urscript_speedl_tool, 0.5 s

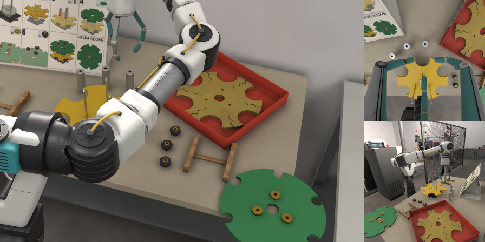R -125 927 1298, 0 100 0, 70 0 -72, 65, tips 0 -39 200, 34 19 200, -33 19 199. Base. Camera 1140, 5 68 73, 100 -7 0

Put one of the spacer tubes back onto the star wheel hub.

speedl(in_tool([0.066, -0.032, 0.077, 0.00, 0.00, 0.00]), a=5)
rq_move(205)
set_thumb([0.000, 0.028, -0.005])
set_index([-0.027, -0.015, -0.005])
set_middle([0.025, -0.015, -0.005])
set_base([0.000, 0.000, 0.000])
